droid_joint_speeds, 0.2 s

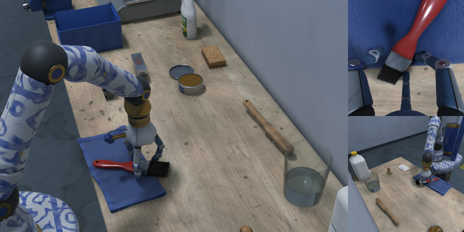R joints -15 27 12 111 -8 44 -30, 448 181 25, 0 -1 -100, 47 88 -1, 68, tips 0 -62 146, 27 16 146, -28 16 147. Torso joints 542. Camera 227 -908 1074, 22 75 -63, 95 -31 -4

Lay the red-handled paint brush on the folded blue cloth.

[0.00, 0.00, 0.00, 0.00, 0.00, 0.00, 0.00, 0.68, 0.000, 0.098, 0.000, -0.046, -0.026, 0.005, 0.043, -0.022, 0.005, 0.000]
